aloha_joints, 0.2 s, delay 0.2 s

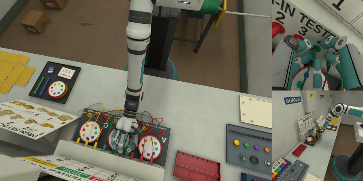R joints 0 74 84 0 -47 111, 830 18 144, 94 0 -34, -11 -94 -32, 29, tips 0 -24 147, 22 -8 146, 14 19 146, -12 16 144, -20 -6 144. Torso joints 850. Base. Camera 808 116 819, -37 -15 -92, -24 97 -6
[0.001, 1.283, 1.463, -0.008, -0.827, 1.936, 0.19, 0.000, -0.024, 0.147, 0.022, -0.008, 0.146, 0.014, 0.019, 0.146, -0.012, 0.016, 0.144, -0.020, -0.006, 0.144, 0.850, 0.000, 0.000, 0.000]

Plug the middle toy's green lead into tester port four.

[-0.004, 1.342, 1.446, 0.003, -0.920, 1.898, 0.22, 0.000, -0.025, 0.147, 0.024, -0.008, 0.146, 0.015, 0.021, 0.147, -0.022, 0.011, 0.142, -0.019, 0.004, 0.140, 0.850, 0.000, 0.000, 0.000]
